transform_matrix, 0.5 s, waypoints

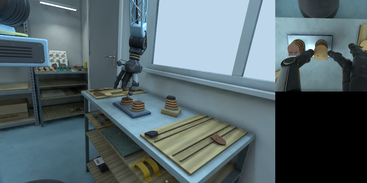R 565 55 100, -19 -1 -98, 1 100 -1, 43, tips 0 -35 176, 30 95 176, 0 32 178, -30 98 176. Base. Camera 134 -631 307, 57 78 -25, 81 -58 7
matrix: -0.981 0.015 -0.192 0.565 0.017 1.000 -0.008 0.055 0.192 -0.011 -0.981 0.100; gripper: 0.043; thumb: 0.000 -0.035 0.176; index: 0.030 0.095 0.176; middle: 0.000 0.032 0.178; ring: -0.030 0.098 0.176
base: 0.000 0.000 0.000

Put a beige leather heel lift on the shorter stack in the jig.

matrix: -0.983 0.006 -0.184 0.565 0.009 1.000 -0.013 0.057 0.184 -0.014 -0.983 0.097; gripper: 0.028; thumb: 0.000 -0.028 0.174; middle: 0.000 0.022 0.175; ring: -0.030 0.097 0.176
